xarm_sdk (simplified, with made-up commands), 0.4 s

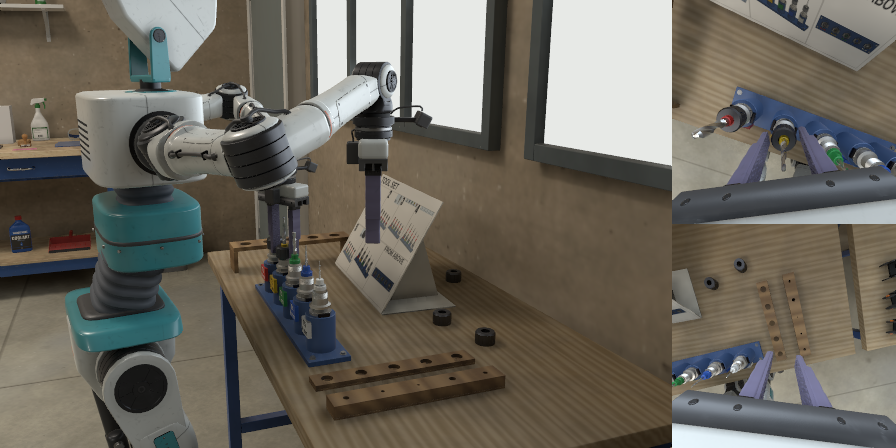R 350 -411 294, 0 0 -100, -50 -87 0, 40. L 368 46 144, 0 1 -100, 35 -94 0, 54. Base. Camera -201 -1365 580, 44 87 -24, 89 -45 -1
right.set_servo_cartesian([350.2, -410.7, 293.6, 180.0, 0.1, -30.1])
right.set_gripper_position(268)
left.set_servo_cartesian([368.4, 46.4, 143.9, -179.8, -0.3, 20.6])
left.set_gripper_position(360)
base.move(0.0, 0.0, 0.0)

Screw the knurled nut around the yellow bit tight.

right.set_servo_cartesian([349.9, -410.8, 293.1, 180.0, 0.2, -30.1])
left.set_servo_cartesian([368.3, 46.2, 143.6, -180.0, -0.2, 31.0])
base.move(0.0, -0.1, 0.0)
